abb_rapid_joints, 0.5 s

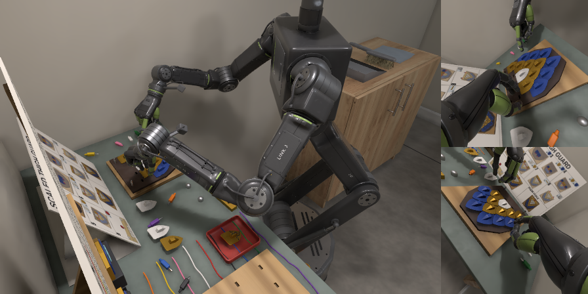R joints 41 15 -31 84 53 -74 -27, 552 -43 52, 5 9 -99, 51 85 10, 0, tips 33 78 94, 29 110 121, 5 40 64, -10 37 59, -22 38 55. L joints 36 36 -25 97 62 -76 -22, 525 197 77, 4 -2 -100, -65 76 -4, 21, tips 15 -29 124, 24 -65 125, 7 -65 125, -10 -41 61, -21 -39 56. Torso joints 406. Base. Camera 293 935 753, 0 -78 -63, -100 2 -2
T_ROB_R: MoveAbsJ [40.8,14.8,-31.4,84.1,52.8,-73.8,-27.3], vmax, fine, tool0;
T_ROB_R: g_MoveTo 0.0;
T_ROB_R: Set_thumb [33.2,77.9,94.0];
T_ROB_R: Set_index [28.9,110.0,121.4];
T_ROB_R: Set_middle [5.4,40.3,63.6];
T_ROB_R: Set_ring [-9.9,37.4,58.9];
T_ROB_R: Set_little [-21.8,37.9,54.7];
T_ROB_L: MoveAbsJ [35.8,36.4,-25.4,97.0,62.2,-76.5,-21.8], vmax, fine, tool0;
T_ROB_L: g_MoveTo 20.6;
T_ROB_L: Set_thumb [14.6,-29.4,124.0];
T_ROB_L: Set_index [24.0,-64.9,125.3];
T_ROB_L: Set_middle [6.5,-65.1,124.8];
T_ROB_L: Set_ring [-9.8,-40.6,61.4];
T_ROB_L: Set_little [-21.3,-39.4,55.7];
Set_torso [405.9];
Set_base [0.0,0.0,0.0];

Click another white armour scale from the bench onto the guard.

T_ROB_R: MoveAbsJ [40.8,14.8,-31.4,83.8,52.8,-73.6,-27.5], vmax, fine, tool0;
T_ROB_R: Set_thumb [33.0,78.1,94.3];
T_ROB_R: Set_index [28.8,109.3,121.3];
T_ROB_R: Set_ring [-10.0,37.4,58.8];
T_ROB_R: Set_little [-21.6,38.0,54.8];
T_ROB_L: MoveAbsJ [24.1,47.0,-18.9,104.2,61.5,-66.8,-35.4], vmax, fine, tool0;
T_ROB_L: g_MoveTo 20.4;
T_ROB_L: Set_thumb [14.6,-29.2,124.1];
T_ROB_L: Set_index [23.9,-65.3,124.7];
T_ROB_L: Set_middle [6.6,-64.9,124.7];
T_ROB_L: Set_ring [-9.7,-41.1,65.9];
T_ROB_L: Set_little [-21.5,-39.2,58.9];
Set_base [0.1,0.0,0.0];
